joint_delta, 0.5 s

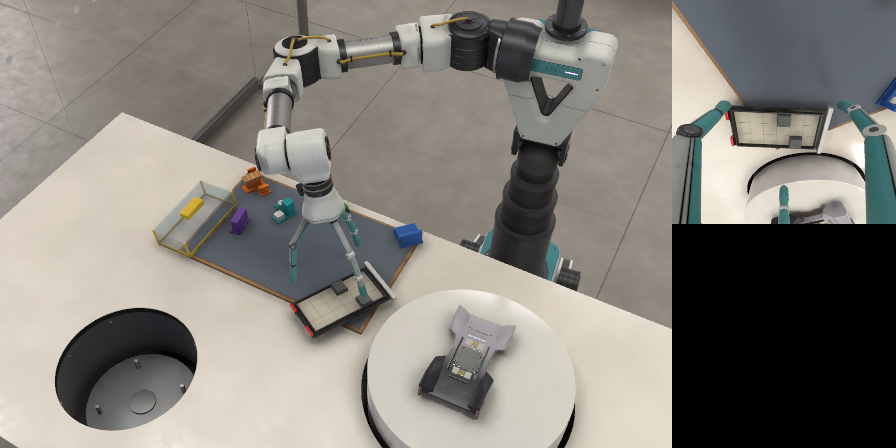R joints 88 66 -76 90 -85 84 87, 584 -310 91, 15 23 -96, -46 88 13, 175, tips 0 -96 200, 83 48 200, -83 48 200. Torso joints 298. Base. Camera 1506 116 1374, -61 -28 -75, -39 92 -3

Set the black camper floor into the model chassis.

R490519503495500489505500i500500500m500500500 B500500500
